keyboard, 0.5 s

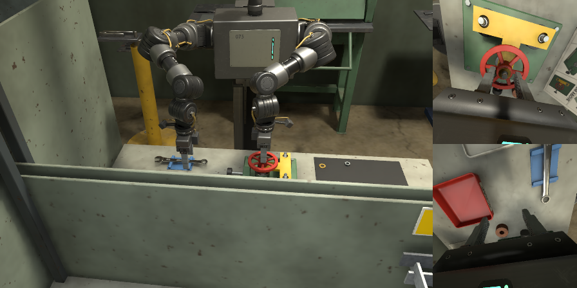R -139 870 1076, 0 100 0, 14 0 99, 72. L 137 876 1090, 0 100 0, -13 0 -99, 41. Camera 1019, -2 60 80, 100 4 0

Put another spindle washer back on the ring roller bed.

L> d39 r44 s5
